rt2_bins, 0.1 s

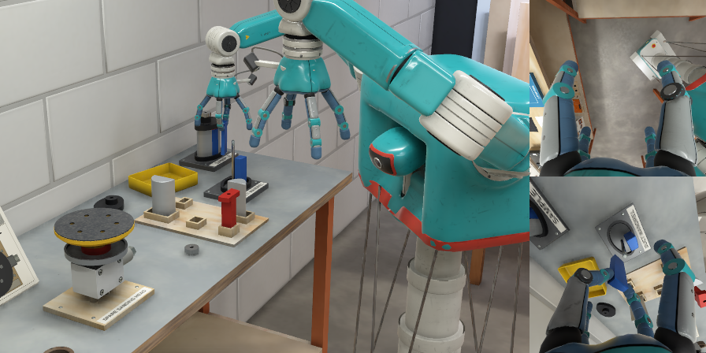R 349 -536 190, 0 0 -100, 47 88 0, 21, tips 0 -17 123, 68 0 123, 0 17 124, -68 0 123. L 417 276 419, 0 0 -100, 0 -100 0, 126, tips 0 73 123, 73 0 123, 0 -73 123, -73 0 123. Base. Camera 796 1379 801, -26 -90 -36, -96 28 1

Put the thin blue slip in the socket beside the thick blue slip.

0 127 126 114 129 128 118 242 128 128 128 128 128 128 128 128 128 128 128 128 128 128 128 128 128 128 0 128 128 128 128 128 128 128 128 128 128 128 128 128 128 128
